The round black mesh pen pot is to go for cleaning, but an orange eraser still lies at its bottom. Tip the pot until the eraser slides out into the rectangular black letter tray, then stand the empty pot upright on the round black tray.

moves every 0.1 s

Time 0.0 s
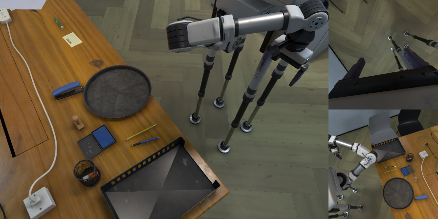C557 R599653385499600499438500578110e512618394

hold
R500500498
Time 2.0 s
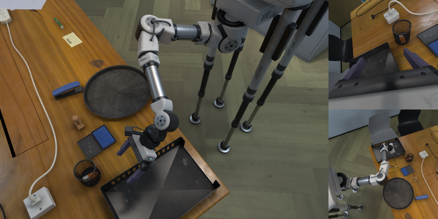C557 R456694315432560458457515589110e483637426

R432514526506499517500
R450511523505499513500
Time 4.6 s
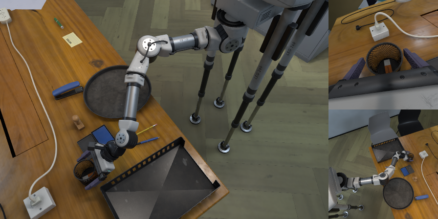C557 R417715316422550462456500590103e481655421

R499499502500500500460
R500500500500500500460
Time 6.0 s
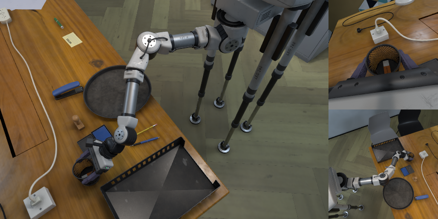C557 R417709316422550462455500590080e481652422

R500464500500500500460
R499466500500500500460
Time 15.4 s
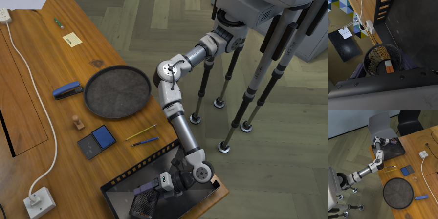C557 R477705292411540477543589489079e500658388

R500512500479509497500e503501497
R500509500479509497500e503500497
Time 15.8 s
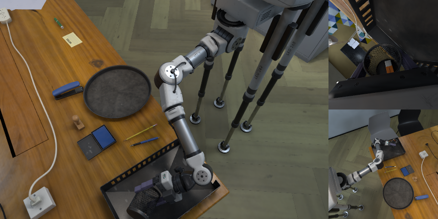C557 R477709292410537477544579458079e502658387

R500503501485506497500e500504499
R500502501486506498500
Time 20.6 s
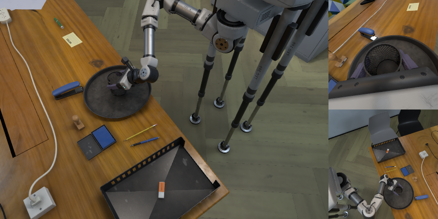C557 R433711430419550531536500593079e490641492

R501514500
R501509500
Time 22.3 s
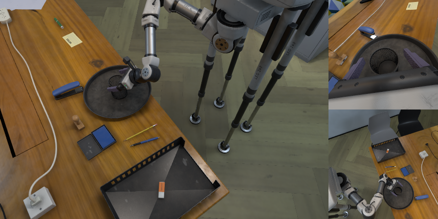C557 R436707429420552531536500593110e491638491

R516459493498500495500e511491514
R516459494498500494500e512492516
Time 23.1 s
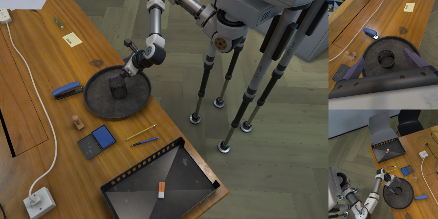C557 R445686425426562528535500594110e497630497

hold
hold
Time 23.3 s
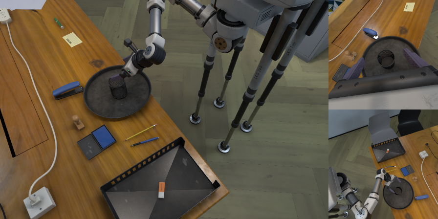C557 R445686425426562528535500594110e498630497

hold
hold
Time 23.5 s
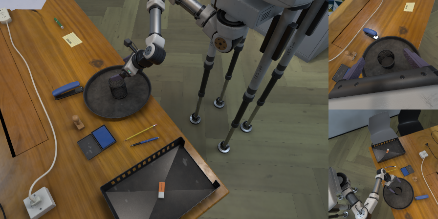C557 R445686425426562528535500594110e498630497

hold
hold
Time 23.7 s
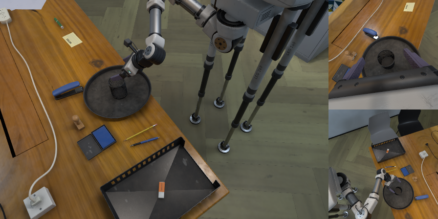C557 R445686425426562528535500594110e497630497

hold
hold
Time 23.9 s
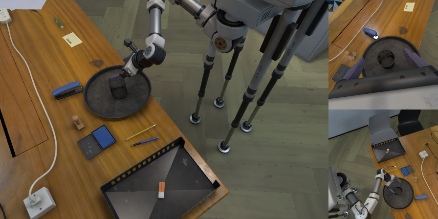C557 R445686425426562528535500594110e497630497

done
